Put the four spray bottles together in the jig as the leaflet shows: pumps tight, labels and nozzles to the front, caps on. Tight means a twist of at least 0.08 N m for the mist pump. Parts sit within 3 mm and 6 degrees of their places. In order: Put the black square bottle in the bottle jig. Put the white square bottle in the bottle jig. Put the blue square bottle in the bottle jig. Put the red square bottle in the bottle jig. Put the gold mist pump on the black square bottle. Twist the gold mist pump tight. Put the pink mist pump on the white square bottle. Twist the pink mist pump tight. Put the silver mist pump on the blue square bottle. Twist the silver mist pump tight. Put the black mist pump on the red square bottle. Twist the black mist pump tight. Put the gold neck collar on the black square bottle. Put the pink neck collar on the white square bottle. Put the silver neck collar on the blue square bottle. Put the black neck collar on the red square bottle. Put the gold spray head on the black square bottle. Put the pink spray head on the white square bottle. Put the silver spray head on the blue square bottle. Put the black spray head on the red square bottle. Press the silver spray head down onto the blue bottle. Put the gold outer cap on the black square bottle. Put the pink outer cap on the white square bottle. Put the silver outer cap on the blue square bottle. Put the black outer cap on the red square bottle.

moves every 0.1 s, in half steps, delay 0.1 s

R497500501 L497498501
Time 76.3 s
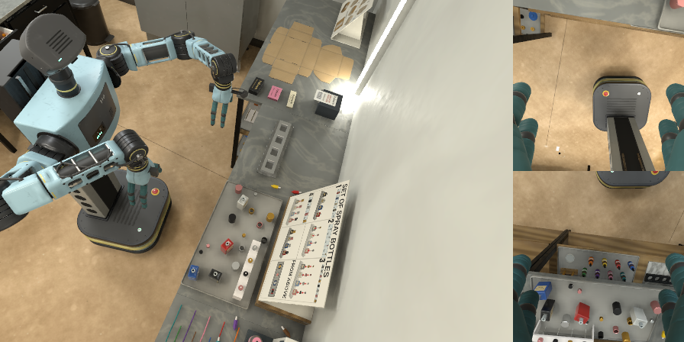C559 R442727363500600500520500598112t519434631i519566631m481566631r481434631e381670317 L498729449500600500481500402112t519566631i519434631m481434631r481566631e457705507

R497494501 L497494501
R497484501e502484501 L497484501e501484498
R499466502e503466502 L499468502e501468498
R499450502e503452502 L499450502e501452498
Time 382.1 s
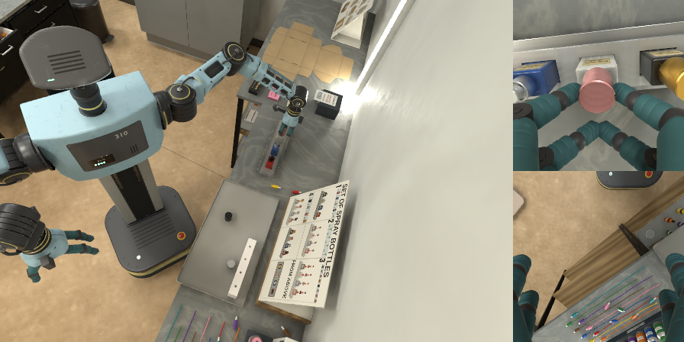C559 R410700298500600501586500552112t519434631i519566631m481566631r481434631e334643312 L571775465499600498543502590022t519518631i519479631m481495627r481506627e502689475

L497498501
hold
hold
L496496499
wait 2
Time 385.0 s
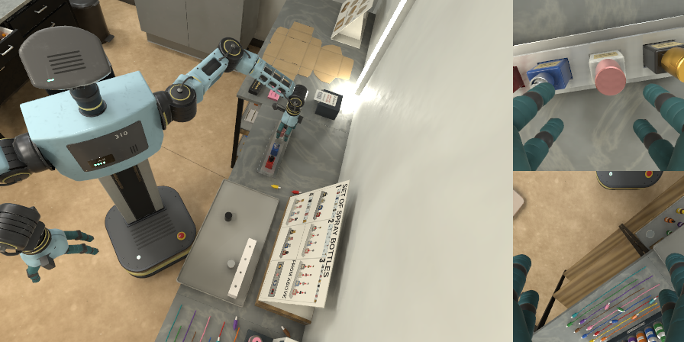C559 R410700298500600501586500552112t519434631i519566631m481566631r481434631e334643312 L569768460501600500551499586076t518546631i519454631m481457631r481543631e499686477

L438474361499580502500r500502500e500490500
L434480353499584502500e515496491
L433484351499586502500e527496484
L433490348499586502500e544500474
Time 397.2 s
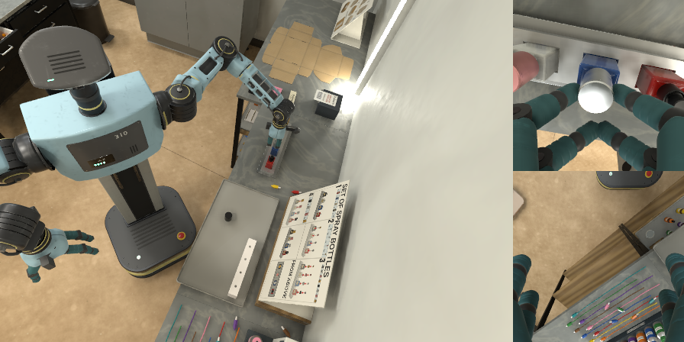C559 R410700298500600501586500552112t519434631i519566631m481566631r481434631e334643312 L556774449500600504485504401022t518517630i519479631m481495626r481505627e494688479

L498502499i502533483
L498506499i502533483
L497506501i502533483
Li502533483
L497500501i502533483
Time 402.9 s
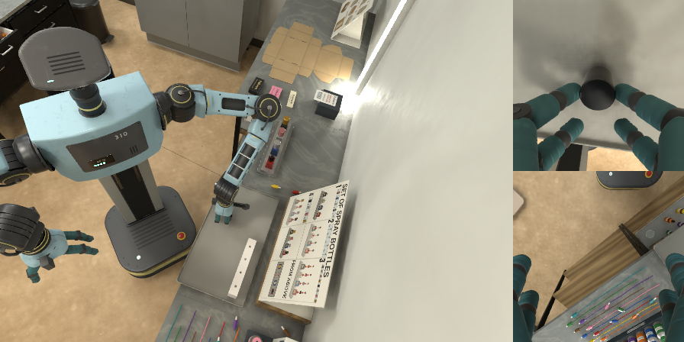C559 R409700298500600501586500552112t519434631i519566631m481566631r481434631e334643312 L506790367500600500485500401025t518520632i519478632m481480631r481521632e533696426

Lt500488495i500517494m500514494r500485494
L500498500t500477491i500531486m500527486r500472486
L500488500t500473487i500538479m500531480r500469480
L502476504t500476489i500536480m500520487r500480487
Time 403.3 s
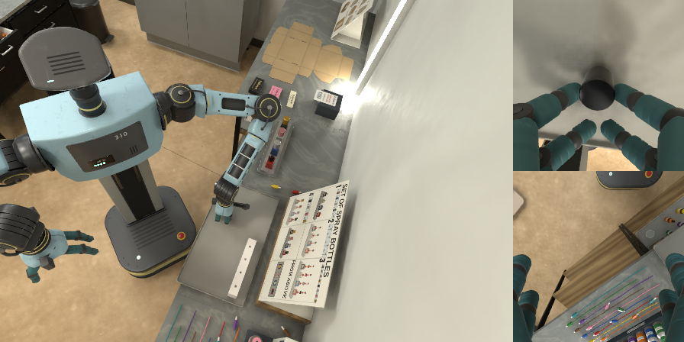C559 R410700298500600501586500552112t519434631i519566631m481566631r481434631e334643312 L506790367500600500485500401023t518518631i519479632m481494627r481506627e533695426

L520466518t500478490i500535482m500518489r500482489
L542460535t500479491i500534483m500517490r500483490
L567454558500498500500i500533483r500484490
L585450578t500480492i500533484m500516491r500484491
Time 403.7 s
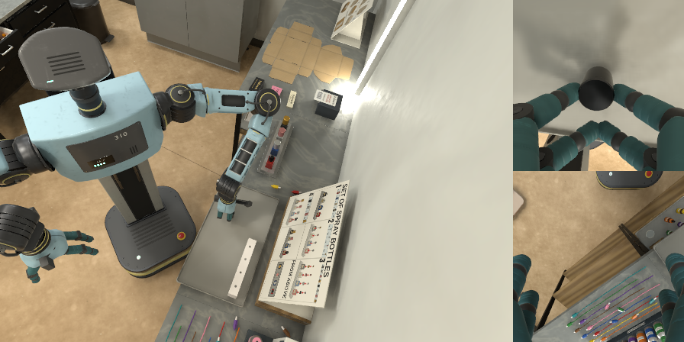C559 R409700298500600501586500552112t519434631i519566631m481566631r481434631e334643312 L509785369500600500485500401022t518517631i519479632m481495626r481505627e532693432

L593450595i500532484m500515491
L595450606r500485491
L592452615501498498500e419486619
L586454624e412492608
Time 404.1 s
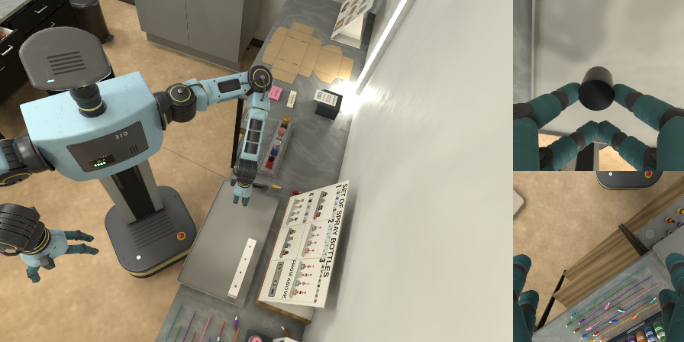C559 R410700298500600501586500552112t519434631i519566631m481566631r481434631e334643312 L524777384500600499485499401022t518517631i519479632m481495627r481505627e524690453

L578456628t500481492i500531485m500514492r500486492e408494595
L571458636e407492583
L562460639e412490569
L555464639503498499500e417490558
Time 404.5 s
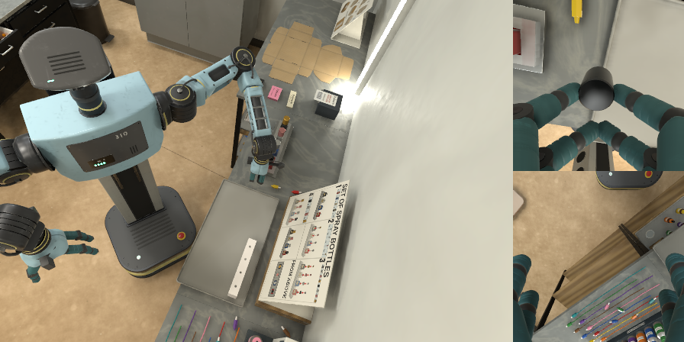C559 R410700298500600501586500552112t519434631i519566631m481566631r481434631e334643312 L538770404500600499486499401022t518517631i519479632m481495627r481506627e508688470

L542472628
L530482611
L519498577
L511508545
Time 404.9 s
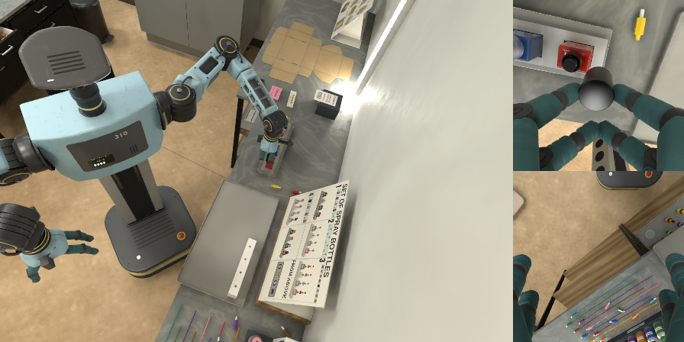C559 R410700298500600501586500552112t519434631i519566631m481566631r481434631e334643312 L546765426500600500487500401022t518517631i519479632m481495627r481506627e495686479

L503510521
L500506507500500500500
hold
L497500501
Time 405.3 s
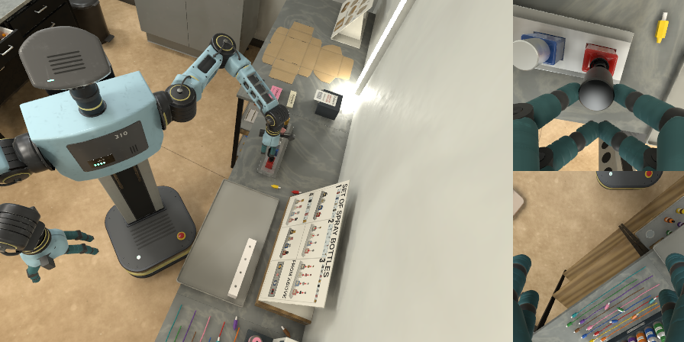C559 R410700298500600501586500552112t519434631i519566631m481566631r481434631e334643312 L547766432500600500487500401022t518517631i519479632m481495627r481506627e493686479

hold
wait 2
L505504496506500499500
L509512494508500498500
L512516493508500498500
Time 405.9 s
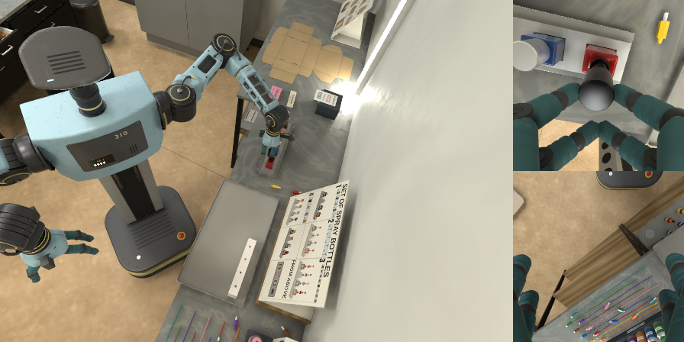C559 R410700298500600501586500552112t519434631i519566631m481566631r481434631e334643312 L548767432500600501487501401022t518517631i519479632m481495627r481506627e494686479

L508516496
L504516498
L500516500
L497516501
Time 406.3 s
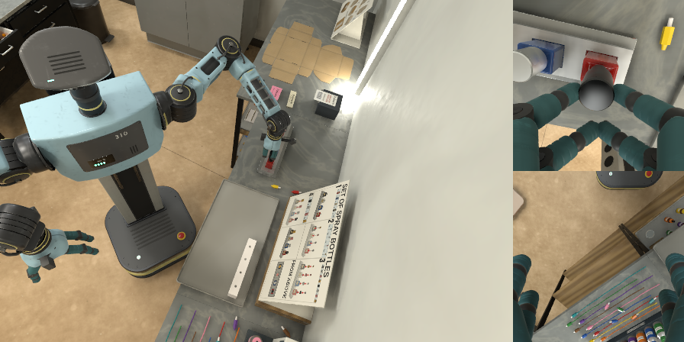C559 R410700298500600501586500552112t519434631i519566631m481566631r481434631e334643312 L549770431500600504487504401022t518517631i519479632m481495627r481506627e497686477

L497518501
L498520499
L497522501e507510497
L497520501
